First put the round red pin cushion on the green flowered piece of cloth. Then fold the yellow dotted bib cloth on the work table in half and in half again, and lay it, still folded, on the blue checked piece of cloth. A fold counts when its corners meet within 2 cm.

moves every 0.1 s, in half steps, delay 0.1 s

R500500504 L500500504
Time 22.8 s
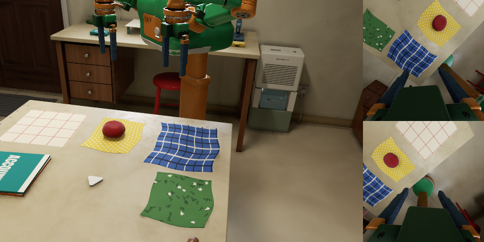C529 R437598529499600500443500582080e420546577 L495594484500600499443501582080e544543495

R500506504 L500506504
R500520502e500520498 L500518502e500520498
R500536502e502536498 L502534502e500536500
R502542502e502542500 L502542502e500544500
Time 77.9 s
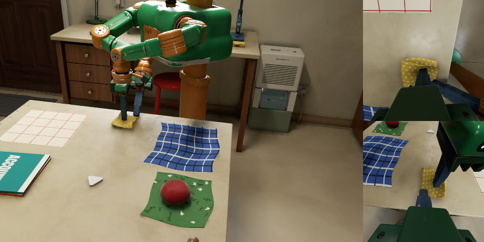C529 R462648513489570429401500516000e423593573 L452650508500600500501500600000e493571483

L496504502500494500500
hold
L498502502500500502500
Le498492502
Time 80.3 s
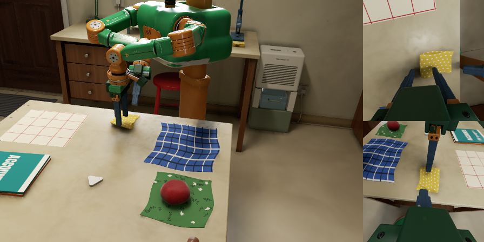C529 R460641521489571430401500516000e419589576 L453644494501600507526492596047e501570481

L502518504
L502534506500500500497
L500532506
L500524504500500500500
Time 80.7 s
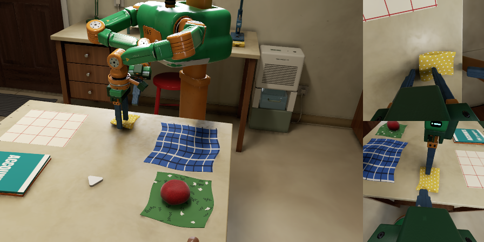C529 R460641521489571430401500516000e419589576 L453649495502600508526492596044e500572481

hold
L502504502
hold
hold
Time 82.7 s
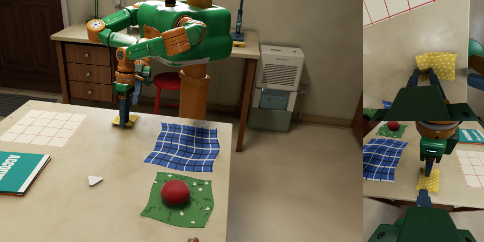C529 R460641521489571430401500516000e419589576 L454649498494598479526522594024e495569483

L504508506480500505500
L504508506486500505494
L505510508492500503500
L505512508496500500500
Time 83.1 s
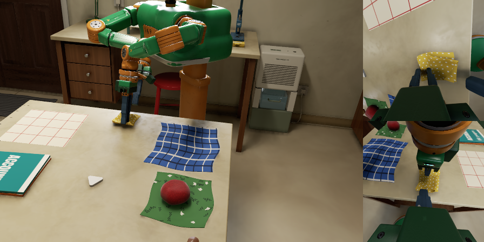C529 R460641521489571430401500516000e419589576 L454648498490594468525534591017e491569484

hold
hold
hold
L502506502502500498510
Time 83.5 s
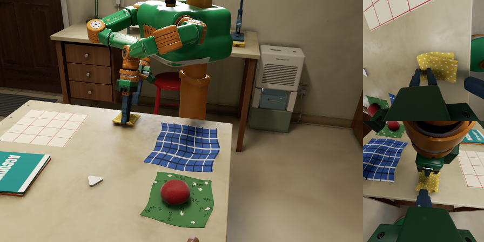C529 R460641521489571430401500516000e419589576 L454648499490594466525535590017e490569485

L502500502502500498503
L502494500508500497500
L502488498516500497507
L500478496526500494500
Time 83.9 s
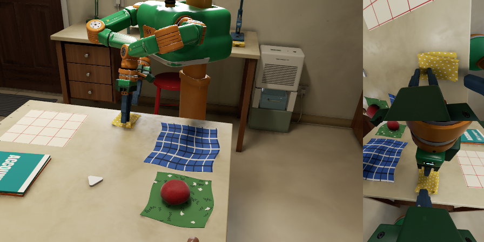C529 R460641521489571430401500516000e419589576 L454647498493596473526528592021e494568483

L498472494532500492519
L496470494533500492500
L494472494532500492500
L496484498520500495500
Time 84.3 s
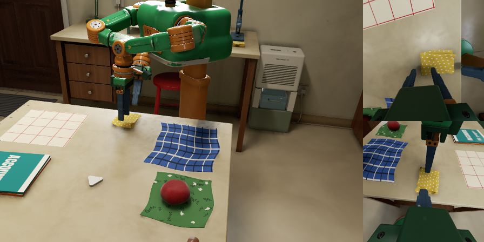C529 R460641520489571430401500516000e419589576 L454640496499600497526503596040e501567481

hold
L500500502
hold
R502502500 L502500506500500500477e496494502
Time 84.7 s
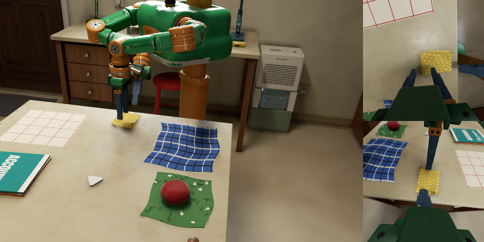C529 R460641521489571430401500516000e419589576 L453640496500600500526500596040e501567481

R505508490 L506506530500504500500
R511514481 L510510553498508500461
R511518481 L510516559500510500500
R509520485 L510520551500508500500
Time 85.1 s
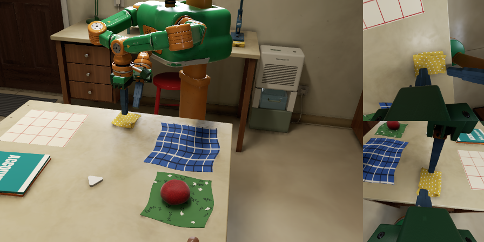C529 R462644517489571430401500516000e421590574 L455642505500600500531500595000e498566482

R505522492 L506528530
R504522500 L503532512
R502518502e504496494 L500528504
R500514502e503480488 L500522502
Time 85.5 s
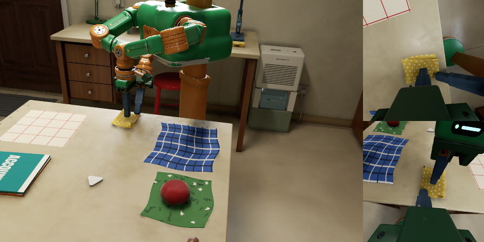C529 R462648515489570430401500516000e423592573 L455648508500600500533500594000e495569483

L500512502
hold
L500504500
hold
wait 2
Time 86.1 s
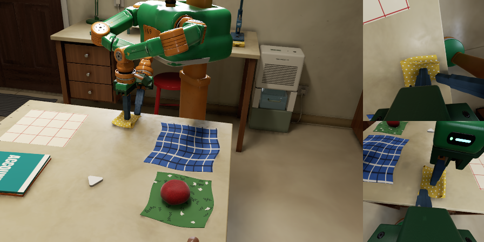C529 R462648515489570429401500516000e423590572 L455650509500600500533500594000e495570483

L498502506500490500500
L497502512500480500500
L497504514500476500500
L497502514500476500500
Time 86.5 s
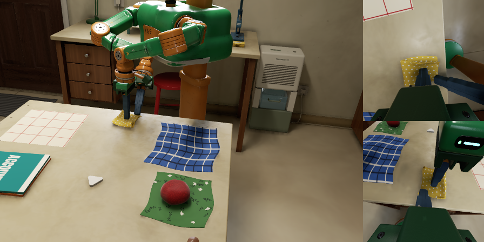C529 R462648515489570429401500516000e423590572 L455650510500600500521500598000e493570483

L499502510500484500500
hold
hold
L500484502
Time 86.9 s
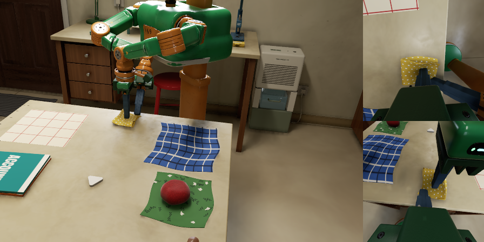C529 R462648515489570429401500516000e423590572 L454650511500600500514500599000e493570483

L502466498
L506468474500504500500
L512480449500508500500
L516488437500508500500e543494489
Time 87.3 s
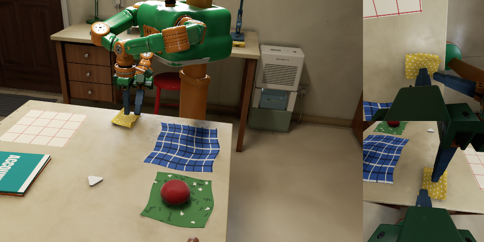C529 R462648515489570429401500516000e423590572 L456644505500600500517500599000e499568482

L516494437500508500500e541496491
L509498459500506500500
L503500486
hold
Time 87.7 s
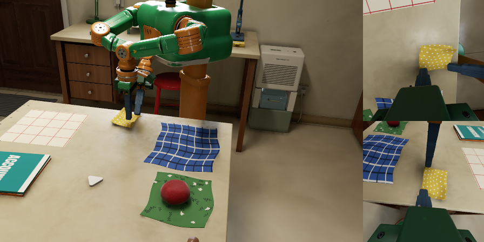C529 R462648515489570429401500516000e423590572 L458643496500600501521499598000e505568480

hold
L500514494498500500500
L499528490
L502526496
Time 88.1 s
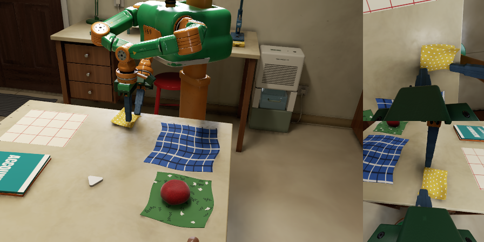C529 R462648515489570429401500516000e423590572 L458646495500600500521500598000e504569480

L502518504
L500516506
L500514504
hold
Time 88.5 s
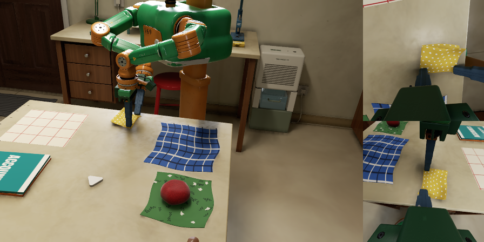C529 R462648515489570429401500516000e423590572 L458650495500600500521500598000e504571480

hold
hold
R501490514 L500488502
R502474528502502496510 L500476502
R497474536503510480506 L496474500
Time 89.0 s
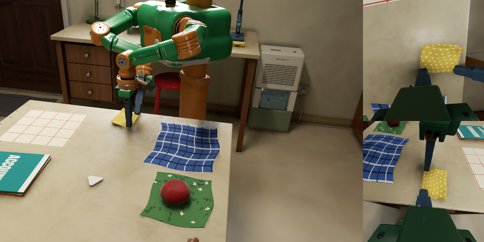C529 R462646517489571430401501516000e422589572 L458648495500600500521500598000e504570480

R487484541503520464507 L492480499500502500500
R479494542503526452500 L490488497
R475498542504530446500 L488492495500502500500
R475498540504532444500 L485494493498504500500
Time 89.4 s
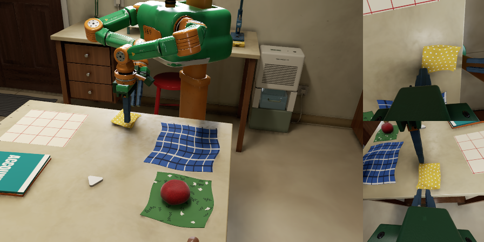C529 R459644526500574433410529531006e412589588 L456644494500600500522500597000e504569481

R477500540504530444505 L487494493
R477500540504530444500 L487494493500502502500
R477498538504530446500 L488494495500502502500
R476500536504530446500 L490496495498502500500
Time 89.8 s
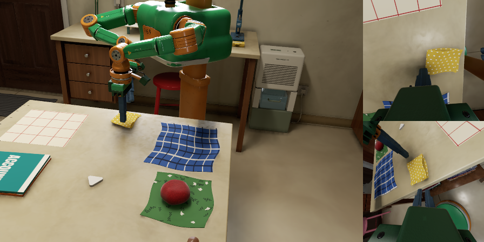C529 R453643534517573434439561551008e408589612 L453643492500600501524500597000e502568481

R476502534502528448521 L490498495498504500500
R484506523495520460500 L492504495
R491512511486510475526 L496510496
R498520502483504485500 L500514498
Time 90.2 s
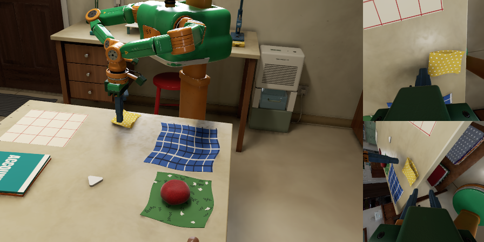C529 R448644540529564429473577558039e410588626 L451644490500600500526500596000e500569481

R500522500481502491500 L500514500
R502514500488500495500 L500510502
R502506502
hold
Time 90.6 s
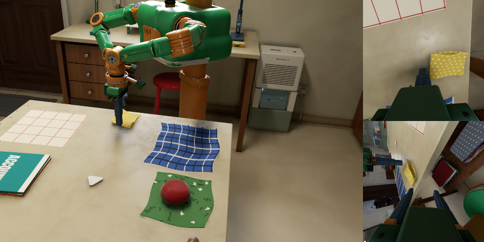C529 R448648540533554422479584550054e413592629 L451646490500600500526500596000e499570481

hold
hold
hold
L502516504
L503528508e488506503
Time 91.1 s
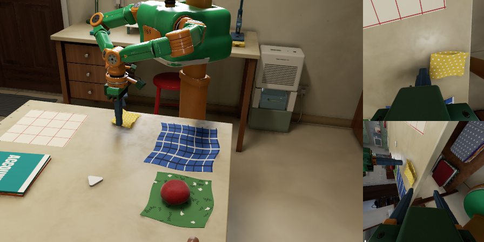C529 R448648540533554423479584550054e413592629 L451648491500600500526500596000e499571481

L505522516
L508510526500500500500
L510502531
L510500533
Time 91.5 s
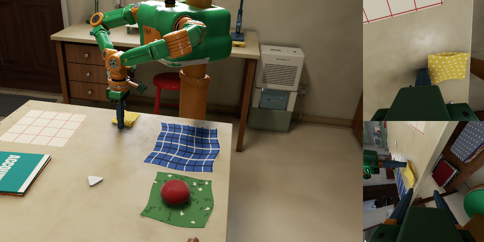C529 R448648540533554423479584550054e413592629 L452651495500600500526501596000e498571482

L508500533
L508500533
L508500530
L508500522
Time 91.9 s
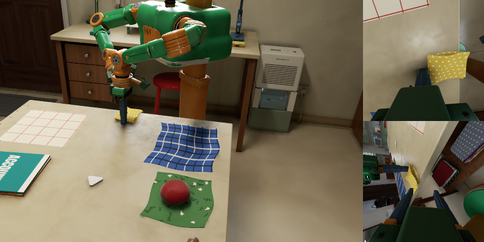C529 R448648540533554423479584550054e412592629 L453651502499600500526501597000e497571482

L505500512
hold
hold
hold
R508504475500500500491e505528484
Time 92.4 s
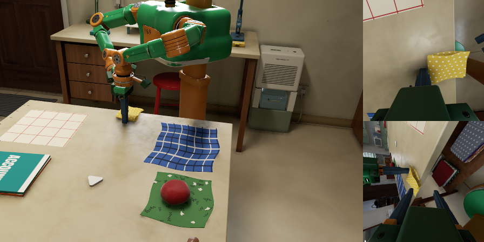C529 R448648540533554423479584550054e413592629 L454651504499600500526500596000e496571482

R517508451500500500480e505546464
R517506453
R512504467
R509502483
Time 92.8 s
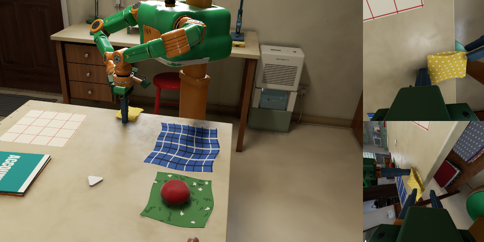C529 R451650531533555423479584550034e413600621 L454651503499600500526500596000e496570482

hold
hold
hold
R502500500500500500490
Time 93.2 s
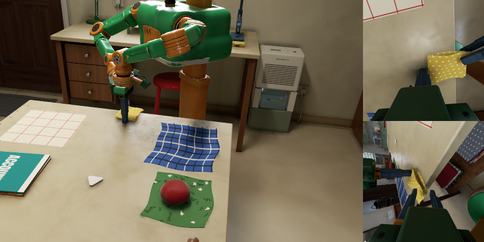C529 R452650530533554423479584550034e414601621 L454651504499600500526500596000e496570482

R502500498500500500480
hold
R502498500
R502498500498500500493
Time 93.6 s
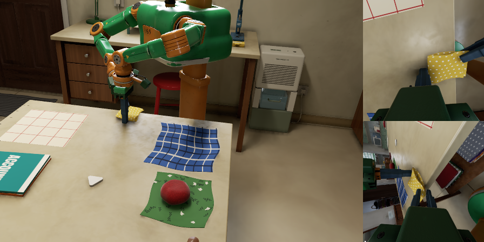C529 R452650530533555423479584550014e414601620 L454651504499600500526500596000e496571482

hold
hold
hold
hold
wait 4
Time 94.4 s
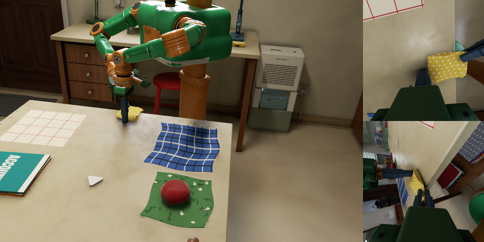C529 R452649529533553422479585549007e414601621 L454651504499600500526500596000e496571482

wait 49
R502488504500500500500 L504470478
R502472504496500498500 L511442453
R502460502492498497500 L520434446
R502458500492496497500 L528434448500498500500
